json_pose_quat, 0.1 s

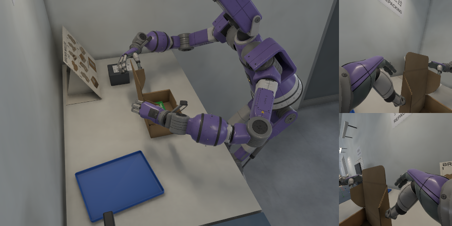R 604 -140 212, -3 83 -55, 86 30 42, 76, tips 15 1 125, 21 92 125, 4 92 125, -12 93 121. L 593 160 212, 3 -83 -56, -87 25 -42, 75, tips 15 -2 124, 21 -92 125, 4 -92 125, -12 -93 122. Base. Camera 758 1210 1063, -19 -74 -64, -97 25 0
{"right": {"position": [0.604, -0.140, 0.212], "rotation": [0.243, -0.428, -0.770, -0.406], "gripper": 0.076, "thumb": [0.015, 0.001, 0.125], "index": [0.021, 0.092, 0.125], "middle": [0.004, 0.092, 0.125], "ring": [-0.012, 0.093, 0.121]}, "left": {"position": [0.593, 0.160, 0.212], "rotation": [0.228, 0.454, -0.756, 0.412], "gripper": 0.075, "thumb": [0.015, -0.002, 0.124], "index": [0.021, -0.092, 0.125], "middle": [0.004, -0.092, 0.125], "ring": [-0.012, -0.093, 0.122]}, "base": [0.000, 0.000, 0.000]}

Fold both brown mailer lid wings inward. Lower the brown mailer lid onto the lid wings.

{"right": {"position": [0.599, -0.126, 0.210], "rotation": [0.257, -0.459, -0.756, -0.389]}, "left": {"position": [0.589, 0.148, 0.209], "rotation": [0.239, 0.490, -0.739, 0.395], "gripper": 0.076, "thumb": [0.015, -0.001, 0.124]}}
